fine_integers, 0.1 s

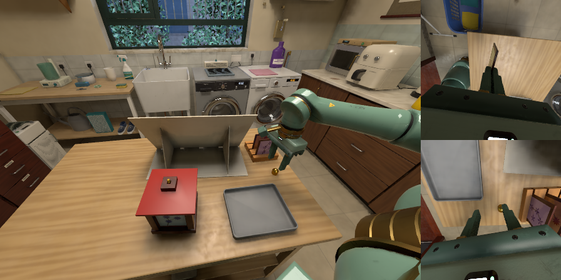R 369 -435 118, 0 2 -100, 98 -20 0, 48. L 596 382 268, 1 0 -100, 87 -50 1, 3. Base. Head -31 38. Camera 176 -44 500, 68 -40 -62, -51 -86 0
36942,-43476,11756,-24271,-19771,-195,4820,59610,38221,26798,27190,15662,71,277,0,0,0,-5392,6647

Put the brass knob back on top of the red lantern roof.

37871,-47248,9531,-24106,-20049,-145,4574,59623,38228,26789,27196,15666,67,0,1,-7,0,-5386,6649
